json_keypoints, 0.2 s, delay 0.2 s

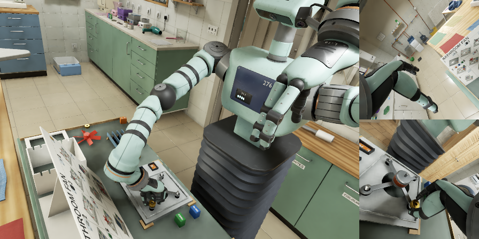R 469 -13 906, -1 0 -100, -89 46 1, 16, tips 13 19 105, 13 59 105, 6 36 62. L 510 270 1368, 0 0 -100, -100 0 0, 81, tips 13 10 103, 18 -89 104, 3 -90 105. Base. Camera 797 367 1512, -62 -61 -51, -75 65 14
{"right": {"points": [469.7, -13.6, 1025.7, 484.9, -21.5, 905.6, 453.2, -5.2, 905.8], "thumb": [12.6, 19.4, 104.7], "index": [12.9, 58.9, 105.5], "middle": [5.7, 36.4, 61.7]}, "left": {"points": [510.2, 270.2, 1487.6, 460.2, 269.9, 1367.5, 560.8, 270.0, 1367.7], "thumb": [12.7, 10.3, 103.3], "index": [17.8, -89.0, 104.3], "middle": [3.4, -89.5, 105.3]}, "base": [0.0, 0.0, 0.000]}

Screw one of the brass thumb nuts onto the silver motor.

{"right": {"points": [469.5, -14.8, 1024.9, 484.6, -22.4, 904.9, 454.6, -6.9, 904.9], "thumb": [12.5, 21.9, 104.9], "index": [12.7, 56.7, 105.5], "middle": [5.7, 36.5, 62.1]}, "left": {"points": [510.6, 268.1, 1487.8, 460.5, 268.0, 1367.7, 561.1, 268.0, 1367.9]}}
